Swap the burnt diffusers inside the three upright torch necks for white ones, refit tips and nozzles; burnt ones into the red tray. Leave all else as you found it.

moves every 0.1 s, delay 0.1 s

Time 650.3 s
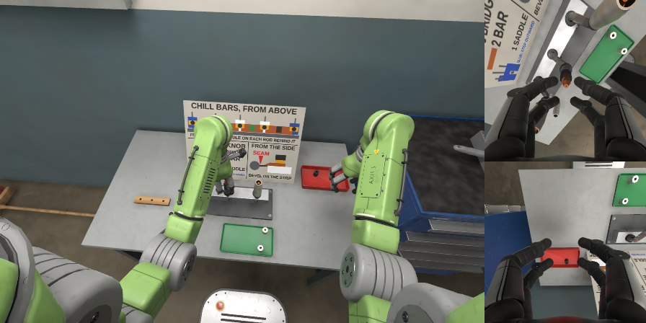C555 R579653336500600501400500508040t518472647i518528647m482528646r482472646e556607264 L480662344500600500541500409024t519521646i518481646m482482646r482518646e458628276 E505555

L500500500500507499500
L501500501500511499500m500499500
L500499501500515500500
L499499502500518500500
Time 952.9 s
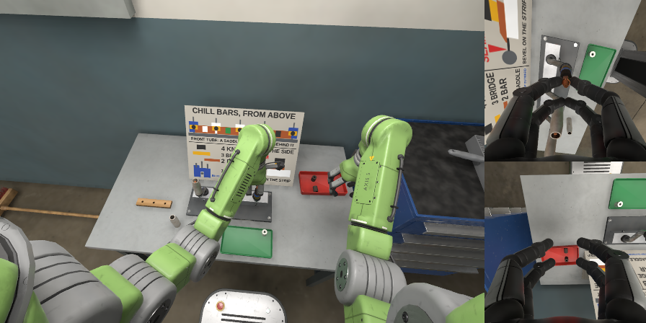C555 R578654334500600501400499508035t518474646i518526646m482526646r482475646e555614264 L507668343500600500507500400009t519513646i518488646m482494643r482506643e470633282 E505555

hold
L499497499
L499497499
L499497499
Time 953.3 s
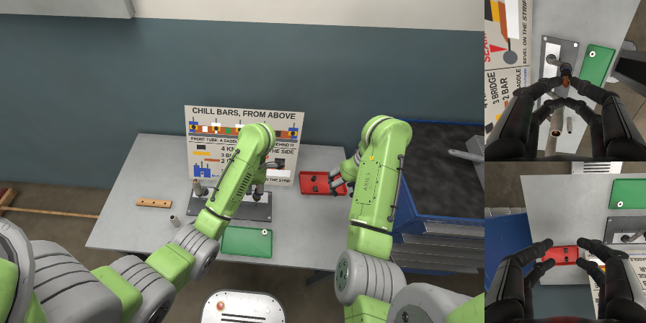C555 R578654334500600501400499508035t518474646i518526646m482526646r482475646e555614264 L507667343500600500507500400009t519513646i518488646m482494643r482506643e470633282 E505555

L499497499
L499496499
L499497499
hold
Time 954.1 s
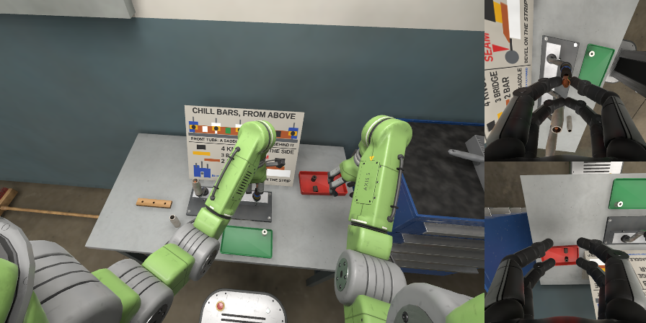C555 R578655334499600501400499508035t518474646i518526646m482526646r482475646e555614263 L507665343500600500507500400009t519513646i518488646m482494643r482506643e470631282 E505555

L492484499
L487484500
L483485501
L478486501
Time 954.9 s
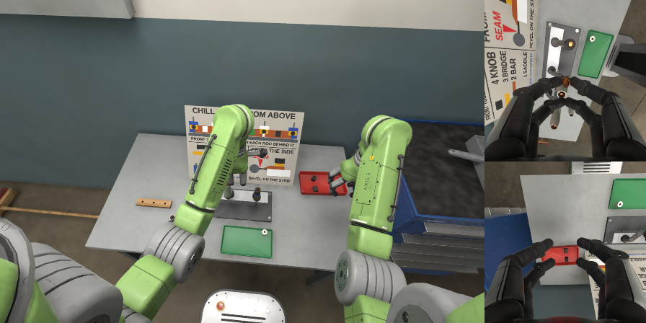C555 R578655334499600501400499508035t518474646i518526646m482526646r482475646e556614264 L492653345501600500507500400009t519513646i518488646m482494643r482506643e463620279 E505555

L463493501
L462495502
R499499499 L460497503
R496499499 L459499503
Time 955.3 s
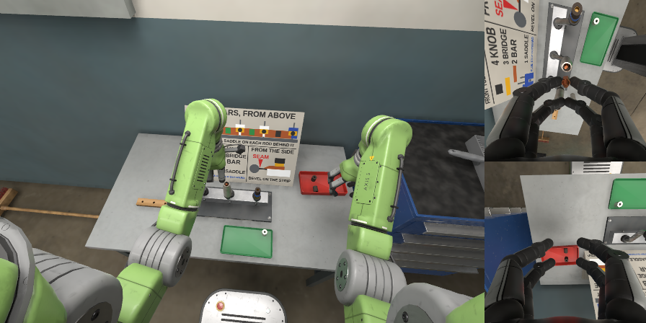C555 R578654334499600501400499508035t518474646i518526646m482526646r482475646e556614264 L476651346501600500507500400009t519513646i518488646m482494643r482506643e458617277 E505555

R491500499 L458500502
R487500500 L456502501
R484500500 L455503501
R480499501 L455504501
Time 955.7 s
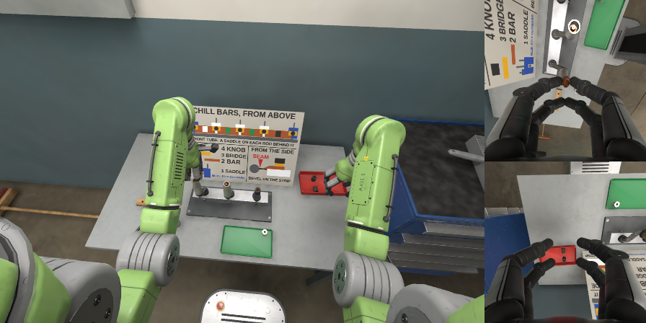C555 R574655334500600501400500508035t518474646i518526646m482526646r482475646e555615263 L457652347501600500507500400009t519513646i518488646m482494643r482506643e452617275 E505555

R478499502 L455506502
R476500503 L457509503
R474500504 L458512503
R472500505 L460516503
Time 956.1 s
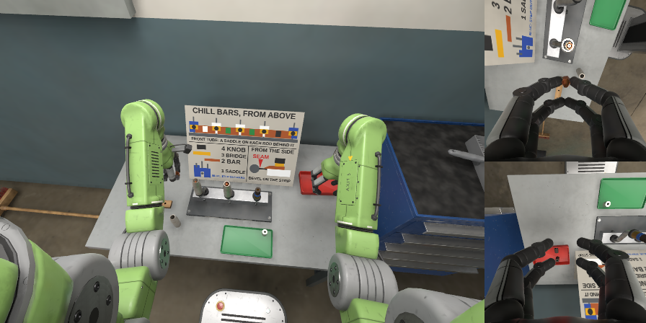C555 R564655336500600501400500508035t518474646i518526646m482526646r482475646e552615263 L438655349501600500507500400009t519513646i518488646m482494643r482506643e447618276 E505555

R471500506 L462519503
R470500506 L465523502
R469501505 L468525502
R468502505 L472528501
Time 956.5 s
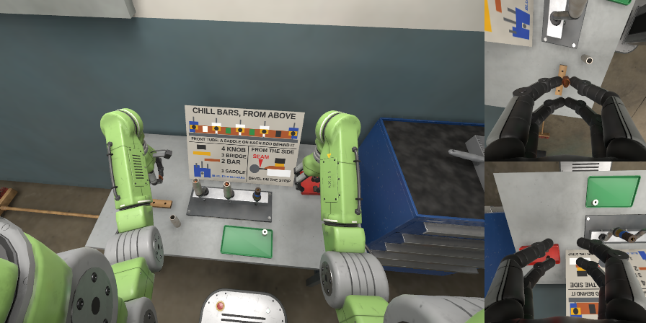C555 R551655338500600500400500508035t518474646i518526646m482526646r482475646e550616265 L421665351501600500507500400009t519513646i518488646m482494643r482506643e442623279 E505555

R468501506 L476531500
R468501507 L482533500
R468503507 L487533500
R470504507 L491533500
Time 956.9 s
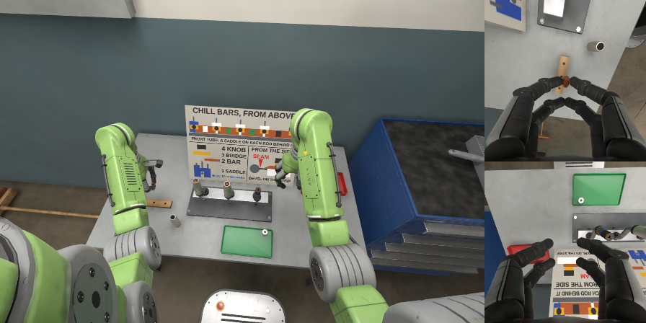C555 R537656342500600500400500508035t518474646i518526646m482526646r482475646e546617269 L412679351501600500507499400009t519513646i518488646m482494643r482506643e439628280 E505555

R472504506 L494533499
R473504505 L497531499
R475505505 L500529499
R478506505 L501526499
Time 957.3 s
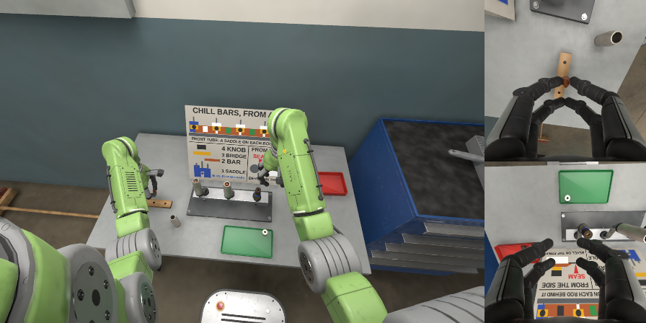C555 R524658345500600500400500508035t518474646i518526646m482526646r482475646e541619273 L409693351500600500507500400009t519513646i518488646m482494643r482506643e438632280 E505555

R481507504 L500522500
R484507503 L501519499
R486507502 L501517499
R490506501 L502513500
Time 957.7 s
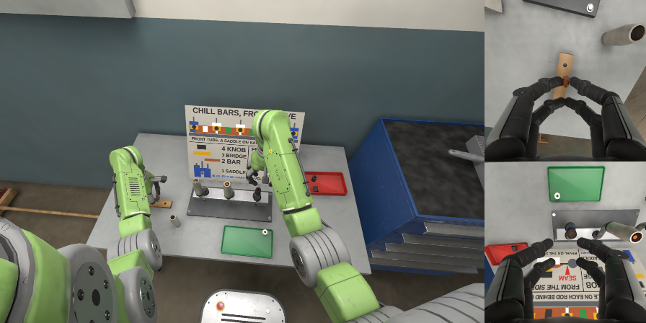C555 R515662347500600500400500508035t518474646i518526646m482526646r482475646e538620276 L408703352500600500507500400009t519513646i518488646m482494643r482506643e438634280 E505555

R494505499 L501509499
Re499491499 L501504499e499484504
R500501499500500500500
Re500492499 Le498485504
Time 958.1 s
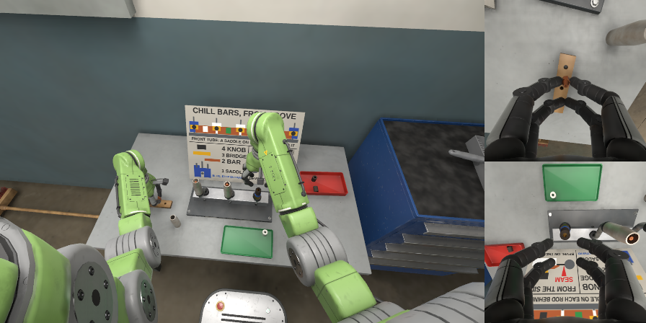C555 R513664347500600500400500508035t518474646i518526646m482526646r482475646e537621277 L409707352500600500507500400009t519513645i518488646m482494643r482506643e438632281 E505555

R501499499 Le498491504
Le498492504
hold
hold
hold
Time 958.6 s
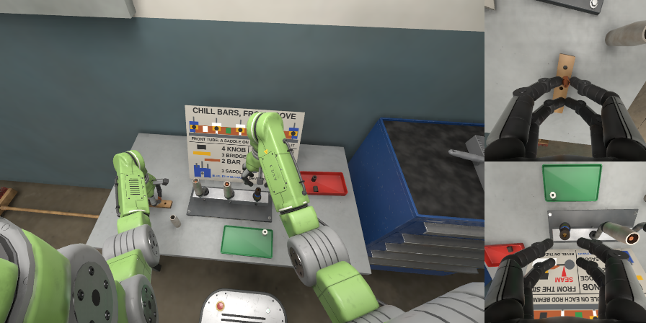C555 R513664348500600500400500509035t518474646i518526646m482526646r482475646e537619277 L409707352500600500507500400009t519513645i518488646m482494643r482506643e437629281 E505555

R502499498 L502498499
R503499498 L502497499
hold
Le498494504
hold
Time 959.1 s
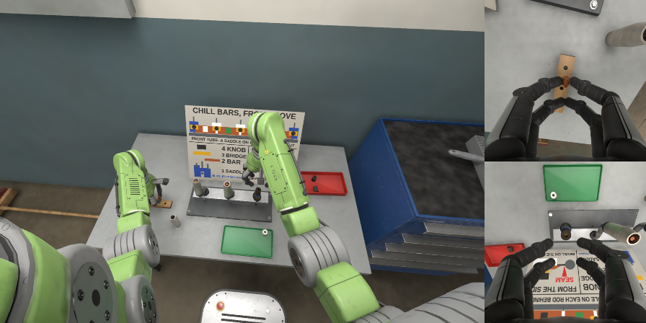C555 R513664348500600500400500509035t518474646i518526646m482526646r482475646e537619277 L409706352500600500507500400009t519513645i518488646m482494643r482506643e437629281 E505555

hold
R500502499
R500504499 L501499499
R500507498
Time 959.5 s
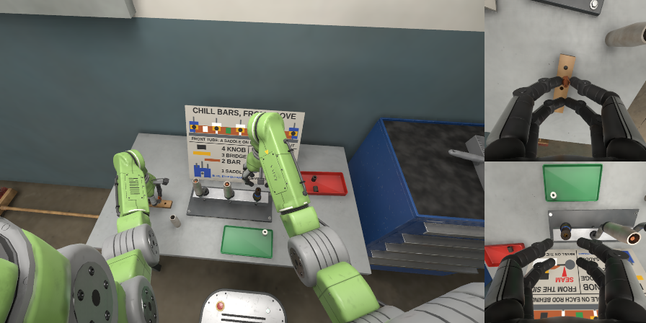C555 R513664348500600500400500509035t518474646i518526646m482526646r482475646e537619277 L409707352500600500507500400009t519513645i518488646m482494643r482506643e437628281 E505555

R500510498t500499500
R500513498t500503500i500495499m500494499r500505499
R500513499t500500501i500499500m500499500r500500501
R500513499t500504500i500494499m500493499r500506499
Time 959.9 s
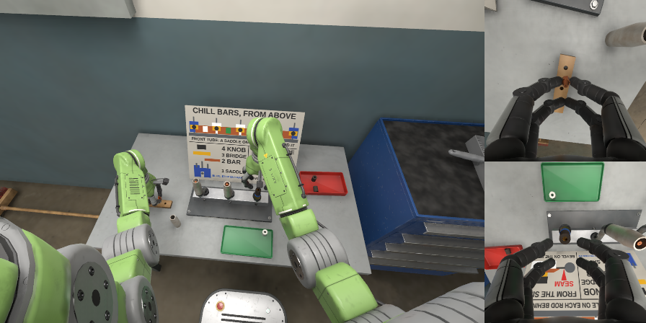C555 R513669347500600500400500508034t518475646i518525646m482525646r482476646e537621276 L409707352500600500507500400009t519513645i518488646m482494643r482506643e437628281 E505555

R501512500t500499501i500501501m500502501r500498501
R501509500t500499500i500502501
R501506499
Rm500502500
